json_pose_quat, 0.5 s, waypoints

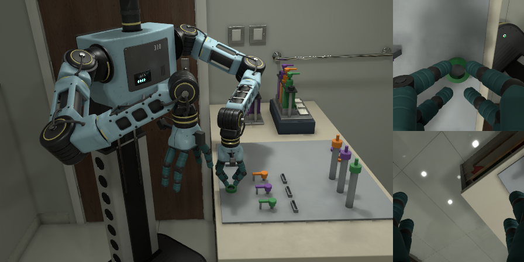R 471 -232 247, 0 0 -100, 0 100 0, 112, tips 19 -66 131, 19 66 131, -19 66 131, -19 -66 131. L 407 49 54, 0 0 -100, -79 -62 0, 14, tips 18 15 131, 19 -15 131, -19 -14 131, -19 15 131. Base. Camera 983 -803 720, -58 69 -43, 78 63 -4
{"right": {"position": [0.471, -0.232, 0.247], "rotation": [0.001, 0.000, -1.000, 0.000], "gripper": 0.112, "thumb": [0.019, -0.066, 0.131], "index": [0.019, 0.066, 0.131], "middle": [-0.019, 0.066, 0.131], "ring": [-0.019, -0.066, 0.131]}, "left": {"position": [0.407, 0.049, 0.054], "rotation": [0.002, 0.899, -0.438, 0.002], "gripper": 0.014, "thumb": [0.018, 0.015, 0.131], "index": [0.019, -0.015, 0.131], "middle": [-0.019, -0.014, 0.131], "ring": [-0.019, 0.015, 0.131]}, "base": [0.000, 0.000, 0.000]}

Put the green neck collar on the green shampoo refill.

{"left": {"position": [0.407, 0.051, 0.053], "rotation": [0.002, 0.899, -0.438, 0.003], "gripper": 0.015, "thumb": [0.018, 0.018, 0.131], "index": [0.019, -0.018, 0.131], "middle": [-0.019, -0.018, 0.131], "ring": [-0.019, 0.017, 0.131]}}
